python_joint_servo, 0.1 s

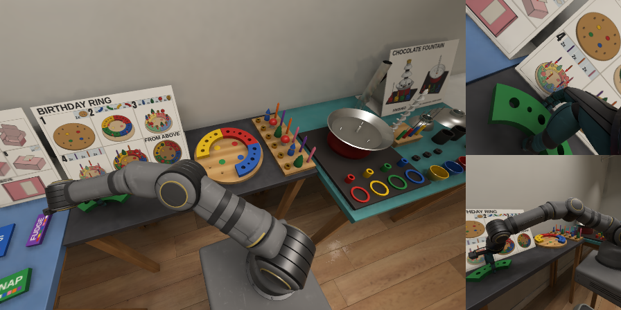R joints -39 61 38 58 -74 65 89, 451 462 14, 0 0 -100, 100 -2 0, 62, tips 13 2 105, 17 76 106, 4 76 105. Torso joints 449. Base. Camera 12 135 616, 60 -20 -78, -32 -95 0
arm.servo_j([-0.677, 1.062, 0.669, 1.009, -1.298, 1.141, 1.552])
arm.gripper.move(0.062)
arm.move_thumb(0.013, 0.002, 0.105)
arm.move_index(0.017, 0.076, 0.106)
arm.move_middle(0.004, 0.076, 0.105)
torso.move(0.449)
base.move(0.000, 0.000, 0.000)

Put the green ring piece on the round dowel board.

arm.servo_j([-0.677, 1.061, 0.669, 1.010, -1.298, 1.141, 1.552])
arm.gripper.move(0.053)
arm.move_thumb(0.013, 0.007, 0.105)
arm.move_index(0.017, 0.072, 0.106)
arm.move_middle(0.004, 0.071, 0.105)
